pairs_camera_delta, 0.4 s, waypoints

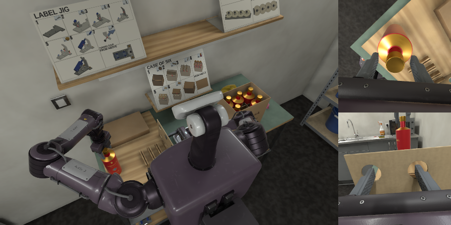R 9 178 1285, -89 37 -27, -46 -65 61, 76. L -339 211 1138, 4 66 75, 31 -72 62, 61. Base. Camera 1214, -4 -66 -75

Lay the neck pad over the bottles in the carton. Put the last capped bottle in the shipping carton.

R: position x=-3 y=+1 z=-1 | L: position x=+0 y=+5 z=+5 rotation rx=+0.0 ry=-0.1 rz=+0.0 | base forward=+0 left=+0 turn_left=+0.0
